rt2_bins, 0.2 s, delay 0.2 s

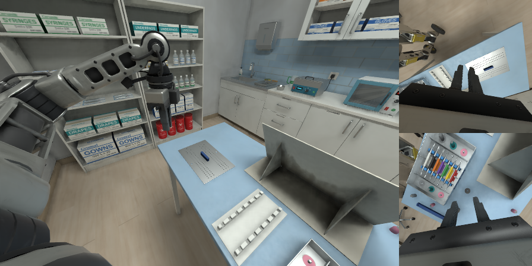R 384 -386 189, -6 30 -95, 98 18 -1, 36. L 401 301 320, 0 0 -100, 94 34 0, 14. Base. Camera 119 40 534, 74 38 -55, 46 -89 0

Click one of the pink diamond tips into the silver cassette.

0 155 119 116 127 128 74 172 128 128 128 128 128 128 223 128 128 128
